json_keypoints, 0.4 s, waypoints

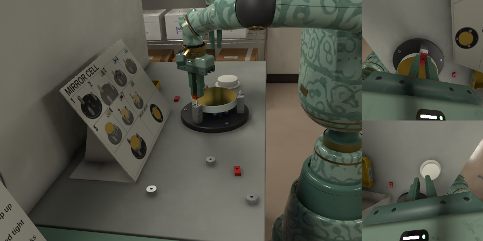R 382 -332 160, 0 0 -100, -97 -26 0, 16. L 488 9 123, 0 0 -100, 72 -70 0, 15. Base. Camera 553 1042 587, -1 -88 -48, -100 5 -8
{"right": {"points": [382.2, -331.6, 279.9, 399.6, -326.9, 159.9, 364.7, -336.3, 159.9]}, "left": {"points": [487.6, 9.5, 243.3, 500.8, -2.9, 123.4, 475.4, 21.8, 123.3]}, "base": [0.0, 0.0, 0.000]}

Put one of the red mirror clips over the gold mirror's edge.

{"right": {"points": [381.8, -332.3, 280.3, 398.6, -327.8, 160.3, 364.4, -337.0, 160.4]}, "left": {"points": [488.0, 7.0, 239.3, 495.1, 0.4, 119.3, 480.9, 14.4, 119.4]}, "base": [0.1, -0.1, 0.001]}
